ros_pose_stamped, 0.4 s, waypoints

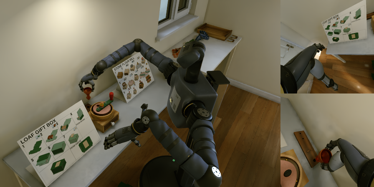R 631 -350 996, 0 0 -100, 97 -25 0, 51, tips 15 14 124, 25 80 125, 7 80 125, -10 42 57, -22 41 51. L 455 284 1137, 0 0 -100, -98 18 0, 96, tips 15 28 114, 21 -121 114, 4 -122 115, -13 -122 112, -29 -118 91. Base. Camera 545 941 1954, -18 -77 -61, -98 17 7
right_pose: {position: {x: 0.6312, y: -0.3496, z: 0.9958}, orientation: {x: -0.791, y: -0.611, z: 0.000, w: 0.002}}
right_gripper: {position: 0.0512}
right_thumb: {thumb_x: 0.0150, thumb_y: 0.0136, thumb_z: 0.1243}
right_index: {index_x: 0.0245, index_y: 0.0800, index_z: 0.1252}
right_middle: {middle_x: 0.0066, middle_y: 0.0796, middle_z: 0.1253}
right_ring: {ring_x: -0.0100, ring_y: 0.0418, ring_z: 0.0566}
right_little: {little_x: -0.0217, little_y: 0.0408, little_z: 0.0514}
left_pose: {position: {x: 0.4548, y: 0.2839, z: 1.1373}, orientation: {x: -0.640, y: 0.768, z: -0.001, w: 0.001}}
left_gripper: {position: 0.0960}
left_thumb: {thumb_x: 0.0153, thumb_y: 0.0276, thumb_z: 0.1141}
left_index: {index_x: 0.0207, index_y: -0.1214, index_z: 0.1142}
left_middle: {middle_x: 0.0042, middle_y: -0.1217, middle_z: 0.1154}
left_ring: {ring_x: -0.0128, ring_y: -0.1217, ring_z: 0.1119}
left_little: {little_x: -0.0286, little_y: -0.1180, little_z: 0.0911}
base: {forward: 0.0000, left: 0.0000, turn_left: 0.000}

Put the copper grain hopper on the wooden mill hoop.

right_pose: {position: {x: 0.5904, y: -0.2878, z: 1.0501}, orientation: {x: -0.796, y: -0.606, z: 0.003, w: 0.004}}
right_gripper: {position: 0.0362}
right_thumb: {thumb_x: 0.0157, thumb_y: 0.0277, thumb_z: 0.1224}
right_index: {index_x: 0.0236, index_y: 0.0716, index_z: 0.1244}
right_middle: {middle_x: 0.0065, middle_y: 0.0723, middle_z: 0.1240}
right_ring: {ring_x: -0.0100, ring_y: 0.0427, ring_z: 0.0557}
right_little: {little_x: -0.0213, little_y: 0.0408, little_z: 0.0513}
left_pose: {position: {x: 0.4546, y: 0.2844, z: 1.1374}, orientation: {x: -0.640, y: 0.768, z: -0.001, w: 0.001}}
left_thumb: {thumb_x: 0.0152, thumb_y: 0.0274, thumb_z: 0.1142}
left_index: {index_x: 0.0210, index_y: -0.1216, index_z: 0.1141}
left_middle: {middle_x: 0.0042, middle_y: -0.1216, middle_z: 0.1154}
left_ring: {ring_x: -0.0129, ring_y: -0.1219, ring_z: 0.1118}
left_little: {little_x: -0.0285, little_y: -0.1181, little_z: 0.0919}
